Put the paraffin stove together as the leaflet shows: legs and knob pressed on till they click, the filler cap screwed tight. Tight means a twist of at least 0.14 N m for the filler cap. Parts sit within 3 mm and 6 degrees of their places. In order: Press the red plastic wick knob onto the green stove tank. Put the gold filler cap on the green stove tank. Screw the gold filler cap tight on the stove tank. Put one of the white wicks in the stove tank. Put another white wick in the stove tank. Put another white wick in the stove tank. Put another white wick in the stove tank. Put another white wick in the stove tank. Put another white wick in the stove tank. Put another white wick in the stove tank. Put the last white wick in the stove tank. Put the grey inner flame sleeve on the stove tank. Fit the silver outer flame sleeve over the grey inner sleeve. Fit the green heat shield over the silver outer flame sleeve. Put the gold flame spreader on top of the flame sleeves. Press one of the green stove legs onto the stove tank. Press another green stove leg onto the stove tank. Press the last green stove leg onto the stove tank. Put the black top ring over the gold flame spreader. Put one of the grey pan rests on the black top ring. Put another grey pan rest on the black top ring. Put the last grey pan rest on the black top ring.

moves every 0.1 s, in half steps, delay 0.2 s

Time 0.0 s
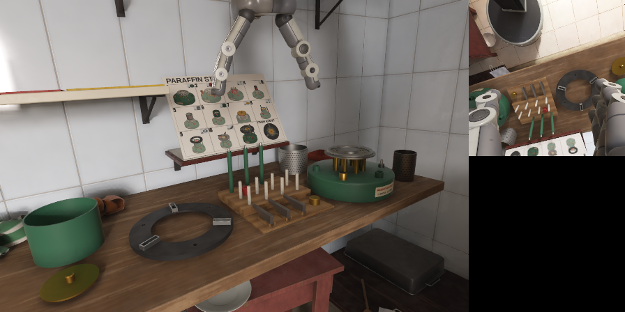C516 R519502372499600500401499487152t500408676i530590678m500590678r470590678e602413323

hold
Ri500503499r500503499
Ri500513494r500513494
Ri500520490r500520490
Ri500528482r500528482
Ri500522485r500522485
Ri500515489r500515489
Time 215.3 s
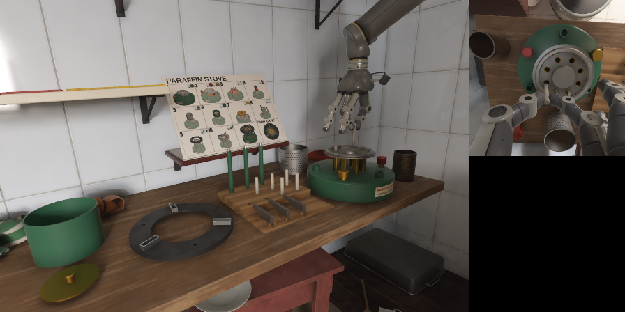C516 R604540465499600500412499453005t500484675i530594676m500512678r470598675e627444372

R501512502499500503500
R501512502
R500512500
R501510497
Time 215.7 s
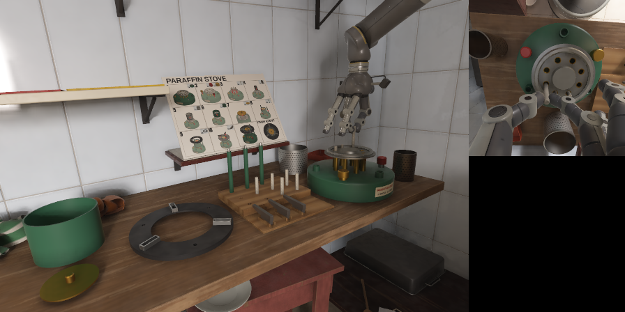C516 R604542465497600499412497453005t500484675i530594676m500512678r470598675e628445373

R501510497
R500512500
R500512500t500510496m500487495r500499500
R500512500
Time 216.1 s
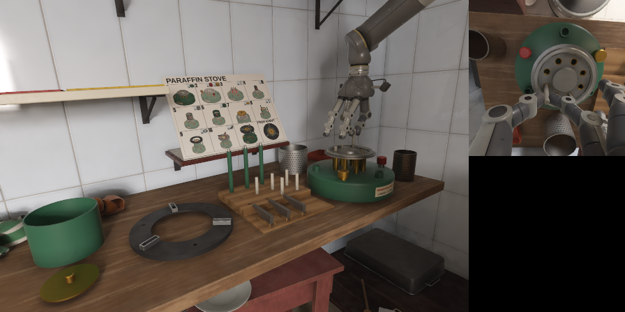C516 R604545465497600499412497453005t500484675i530594676m500512678r470598675e629446374

R500510500
R500510500r500498501
R501512502
R501512502
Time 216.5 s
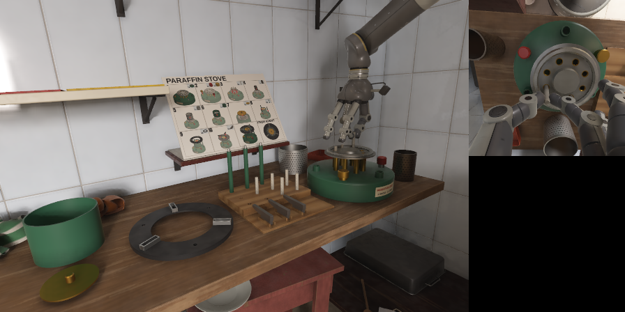C516 R604548465497600499412497453005t500485675i530594676m500513678r470597676e629447375

R500510500
R500510500
R502508499
R502506499
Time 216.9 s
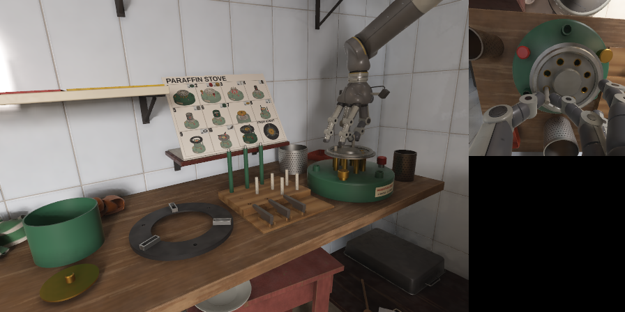C516 R604550465497600499412497453005t500485675i530594676m500513678r470595677e629448375

hold
hold
Rt500507497m500489496
Rt500503499m500496499
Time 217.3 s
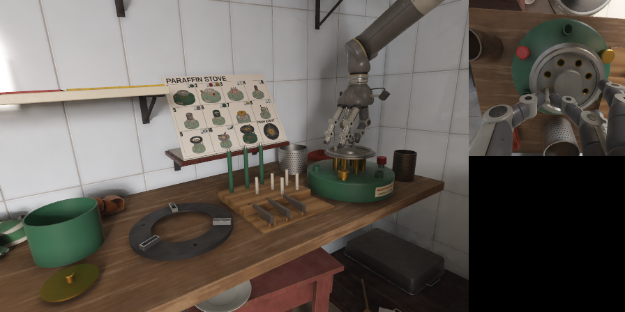C516 R604551465497600499412497453005t500485675i530594676m500513678r470595677e629448375

Rt500499500m500501500
Rt500498500m500502500
Rt500497500m500503500
Rt500496500m500504500
Rt500493500i500514493m500507500r500513493
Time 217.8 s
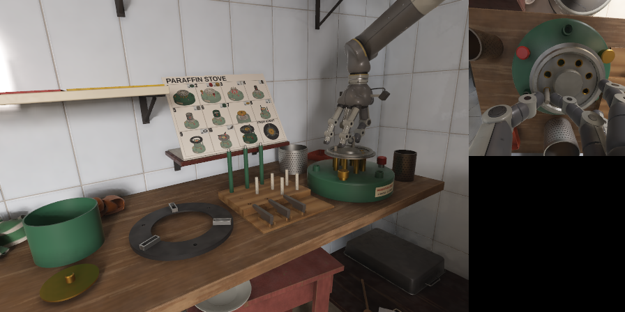C516 R604551465497600499412497453009t500483676i530594676m500515678r470595677e629448375

Ri500520489r500517491
Ri500522487r500517490
Ri500516489r500515490
Ri500511491r500511491
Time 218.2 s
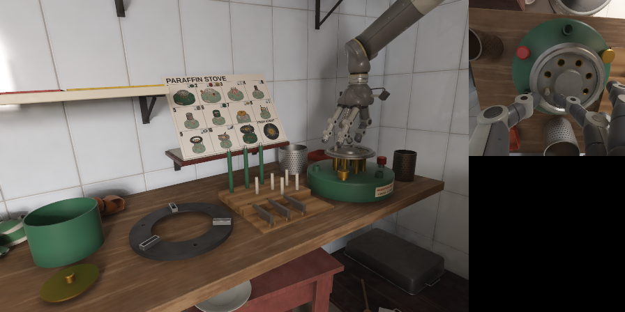C516 R604551465497600499412497453021t500477676i530609669m500521678r470608670e629448375

Rt500499500i500507494r500510491
Ri500505496
Rr500508493
Ri500501499r500509492
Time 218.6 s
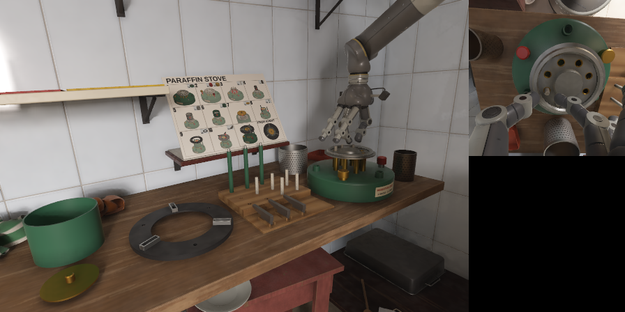C516 R604551465497600499412497453023t500476676i530624658m500522678r470618663e629448375

Rr500505496
Rr500502498
Ri500503497
R500494500
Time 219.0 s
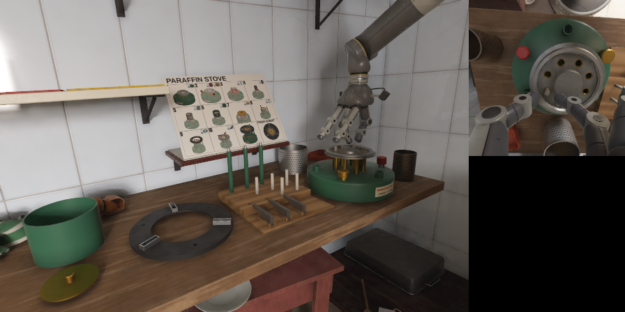C516 R604551465497600499412497453024t500475676i530621660m500522678r470624658e629448375

R497488499
R489480493
R478476487
R459478475
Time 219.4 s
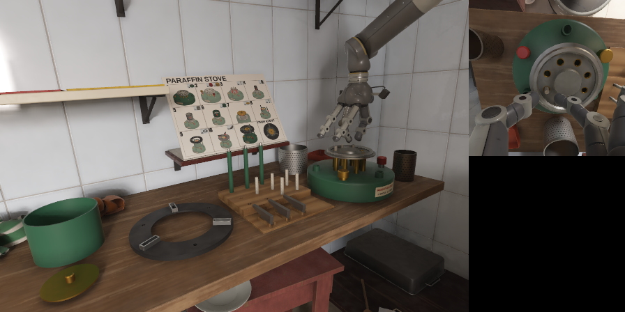C516 R603549464497600499412497453024t500475676i530622659m500522678r470624657e628447375

R440484465501500497500
R424488456
R412494454501500497500
R411500456
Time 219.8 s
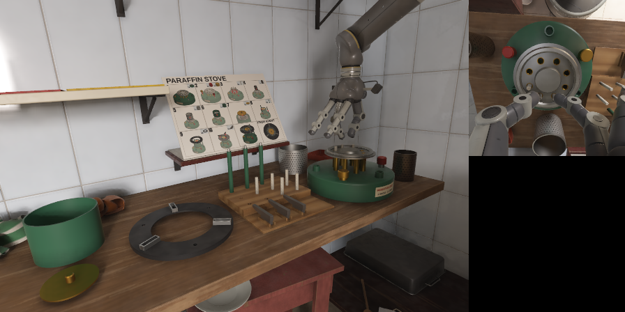C516 R594545458498600500412498453024t500475676i530622659m500522678r470624657e625443371

R409504461
R408508466
R405508469
R405512469500500500500
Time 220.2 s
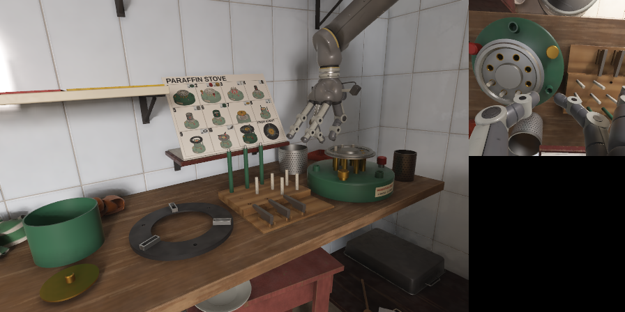C516 R574545449499600500412499453024t500475676i530622659m500522678r470624657e617438368

R406514471e460514506
R404516472500500500500
R402516472
R404518472
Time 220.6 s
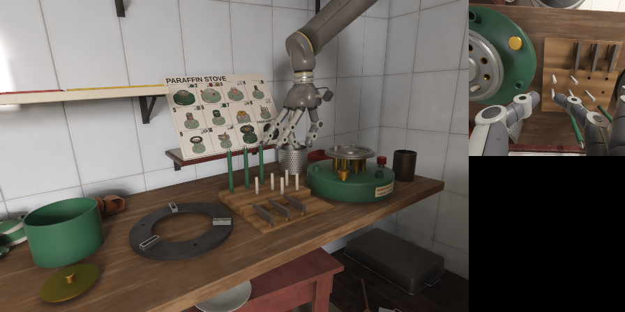C516 R550549442499600500412500453024t500475676i530622659m500522678r470624657e605441369

R411522473
R422528484
R430532494
R439536503
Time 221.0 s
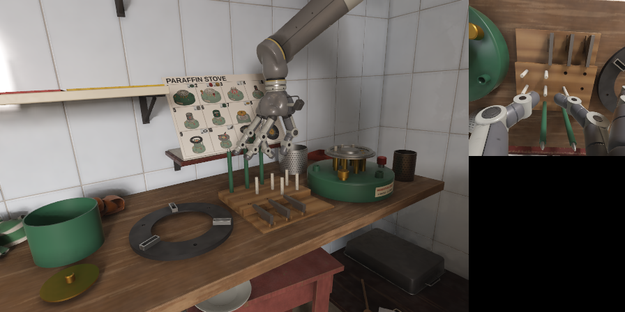C516 R532553436500600500412500453024t500475676i530622659m500522678r470624657e596445370

R449536506
R464534507
R478530504
R491522503
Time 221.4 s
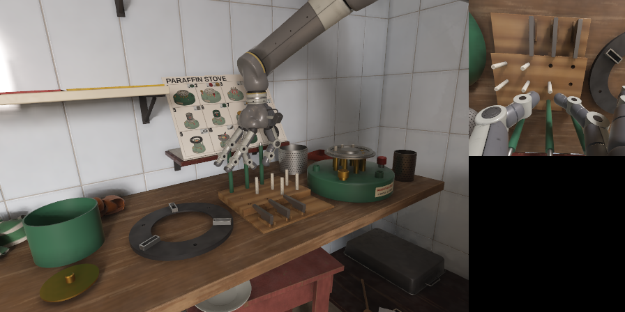C516 R519561437500600500412500453024t500475676i530622659m500522678r470624657e585456373

R496514501
hold
hold
hold
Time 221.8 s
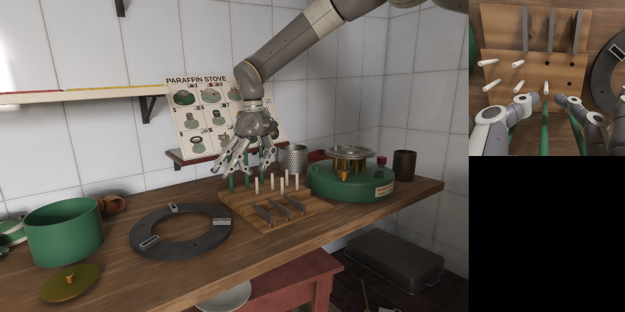C516 R517565438499600500412499453024t500475676i530622659m500522678r470624657e583459374

R502500499
hold
R500502500
R500504500
R500508500
R502510499
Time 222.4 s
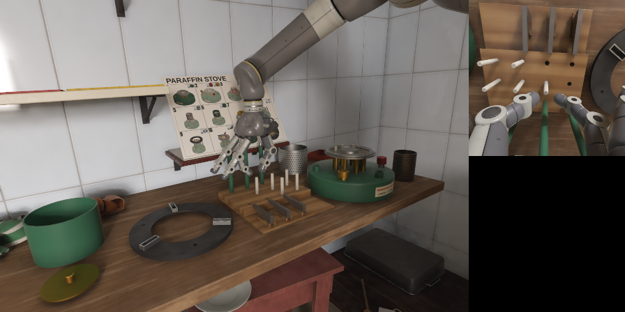C516 R517565438499600500412499453024t500475676i530622659m500522678r470624657e583459374

R502510499
R502510499
R502512499
R502512499
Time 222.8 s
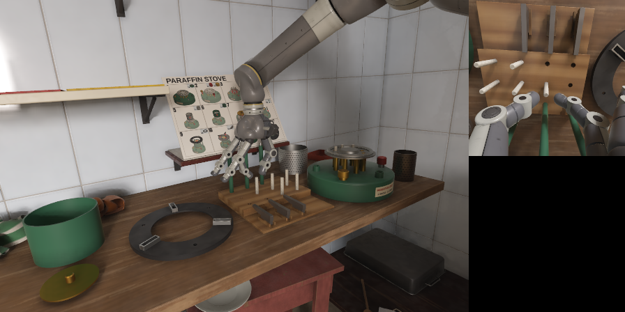C516 R517568438499600500412499453024t500475676i530622659m500522678r470624657e583459375

R502510499
R502510499
R501512502
R501512502
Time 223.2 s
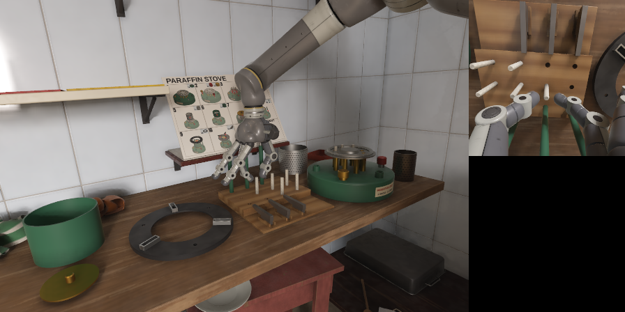C516 R518570437499600500412499453024t500475676i530622659m500522678r470624657e583460375

R501508502
R500506500
R500504500
hold
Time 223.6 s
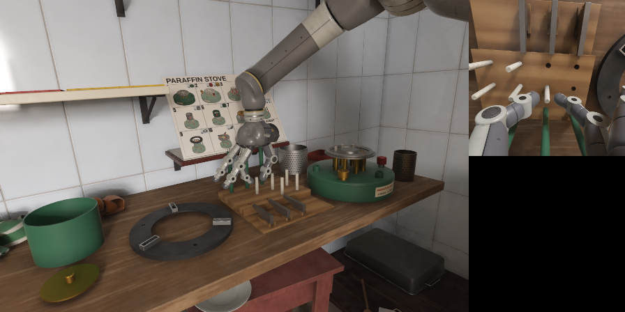C516 R518572438499600500412499453024t500475676i530622659m500522678r470624657e583462376

hold
hold
Rt500505500i500503498m500494500
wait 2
Rt500505500m500494500
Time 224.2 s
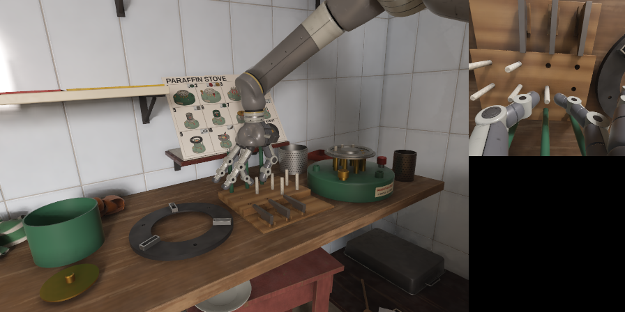C516 R518573438499600500412499453020t500477676i530623658m500520678r470624657e583462376

Rt500504500m500494500
Rt500504500m500494500
Rt500505500m500494499
Rt500502499m500496498
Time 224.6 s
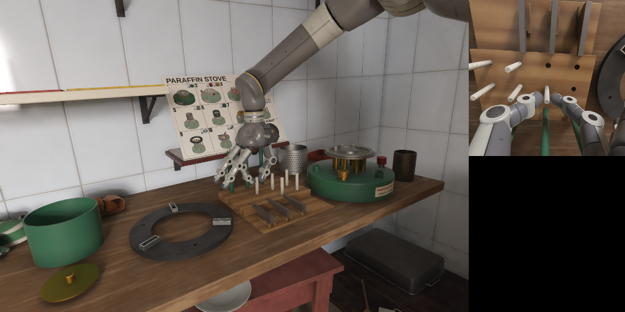C516 R518573438499600500412499453008t500482676i530624657m500514679r470624657e583462376

Rt500505498i500495504m500490496r500495504
Rt500508496i500493506m500485493r500493506
Rt500509496i500493506m500485493r500493506
Rt500510496i500492506m500485493r500492506
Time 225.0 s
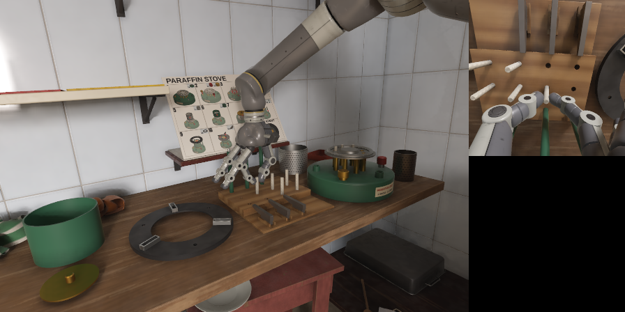C516 R518573438499600500412499453006t500483676i530622659m500512678r470622659e583462376

Ri500492506r500492506
Rt500509497i500492506r500492506
Ri500492505r500492505
Ri500492505r500492505
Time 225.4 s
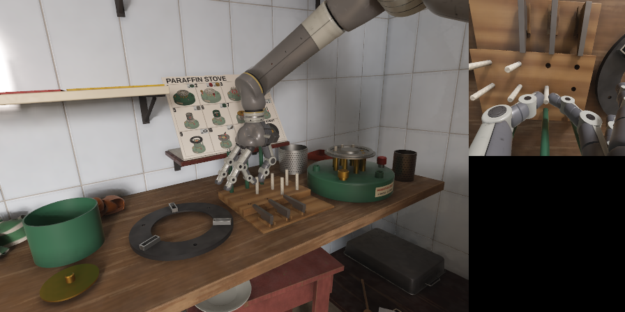C516 R518573438499600500412499453005t500484675i530613666m500512678r470613666e583462376

Ri500492505r500492505
R500498500i500492505r500492504
R501494502i500492504
R501488502
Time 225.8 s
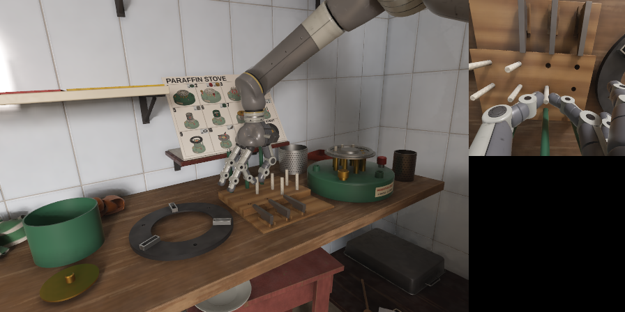C516 R518573438499600500412499453005t500484676i530604672m500512678r470604672e583462376

R502484499r500496502
R502476499i500497501r500496502
R500464500
R500454500
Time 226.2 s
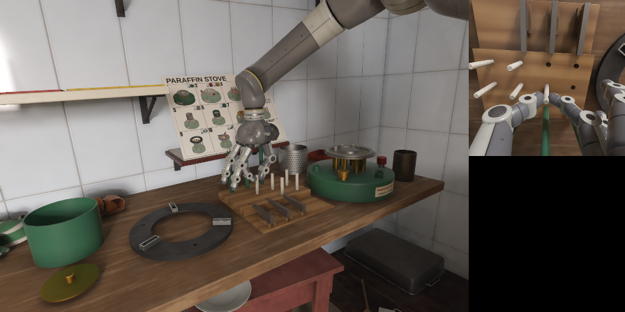C516 R518570438499600500412499453005t500484676i530597675m500512678r470597675e584460375

R502448499
R504440499
R510434498
R523434500
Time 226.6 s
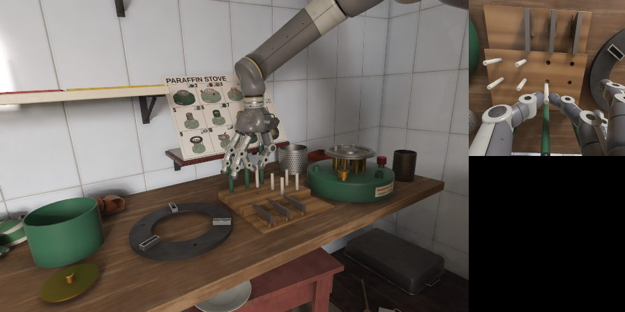C516 R518561438499600500412499453005t500484676i530595676m500512678r470595676e584456373

R539440501499500498500
R554446501
R569450502
R579456507
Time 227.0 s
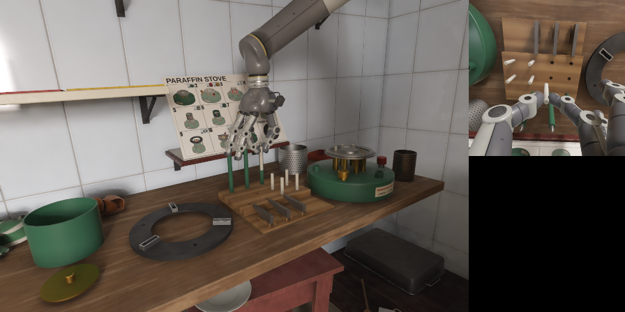C516 R523547438499600501412500453005t500484676i530595676m500512678r470595676e589448370

R583466510
R583478518
R587486527
R589490533e547494506
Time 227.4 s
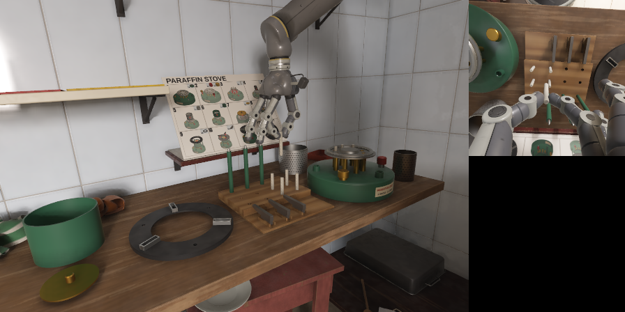C516 R539537439499600501412500453005t500484676i530595676m500512678r470595676e599439365

R589494533
R586496532
R585498533
R577502529
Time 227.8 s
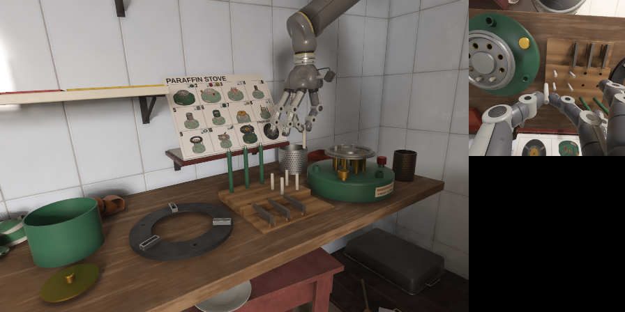C516 R561535447499600500412500453005t500484676i530595676m500512678r470595676e611437366

R564504523
R549506516
R541510513
R536512510
